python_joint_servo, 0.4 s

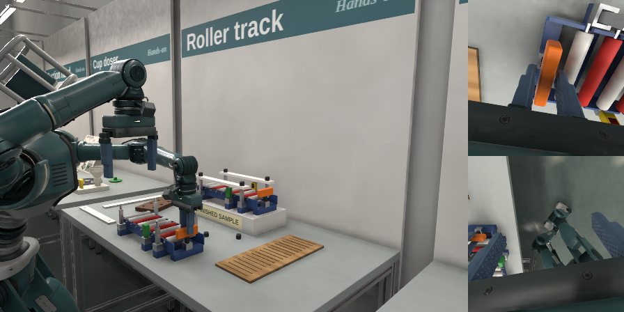R joints 140 69 -106 103 -64 116 -95, 359 -360 340, 0 0 -100, -73 -68 0, 110. L joints 91 -6 -95 59 -87 86 95, 505 -81 90, 0 1 -100, -50 86 0, 24. Torso joints 398. Base. Camera 415 -1147 468, 22 97 -13, 97 -22 1
right.servo_j([2.450, 1.198, -1.852, 1.806, -1.122, 2.019, -1.656])
right.gripper.move(0.110)
left.servo_j([1.588, -0.097, -1.657, 1.029, -1.518, 1.508, 1.651])
left.gripper.move(0.024)
torso.move(0.398)
base.move(0.000, 0.000, 0.000)

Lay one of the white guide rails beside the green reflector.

right.servo_j([2.450, 1.195, -1.852, 1.806, -1.120, 2.018, -1.654])
left.servo_j([1.693, 0.019, -1.592, 1.174, -1.453, 1.605, 1.682])
